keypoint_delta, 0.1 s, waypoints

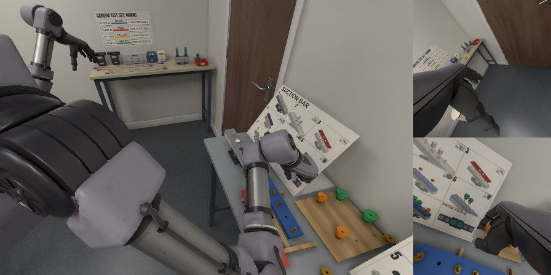R 302 503 431, 6 99 15, 99 -7 12, 7, tips 14 31 124, 22 62 125, 5 45 63, -12 42 56, -28 40 51. L -555 277 895, 0 100 0, -35 0 -94, 96, tips 15 12 123, 26 -105 124, 5 -106 125, -16 -106 122, -40 -102 103. Base. Camera 623, 0 62 79, 100 -1 0

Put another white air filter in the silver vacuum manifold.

R474490538499499502485501506t502512496i499488496m500500500r500499501l500500500 L500500500 B500500501
